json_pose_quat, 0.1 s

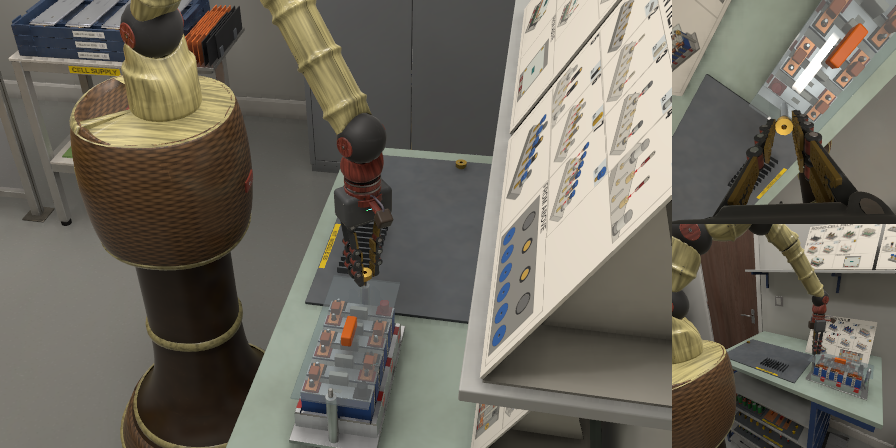R 526 -378 159, 0 0 -100, -81 -59 0, 25. Base. Camera 707 -1544 1136, -16 79 -59, 99 16 -4
{"arm": {"position": [0.526, -0.378, 0.159], "rotation": [0.001, 0.891, -0.454, -0.001], "gripper": 0.025}, "base": [0.000, 0.000, 0.000]}

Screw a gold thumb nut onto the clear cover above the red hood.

{"arm": {"position": [0.527, -0.377, 0.158], "gripper": 0.016}}
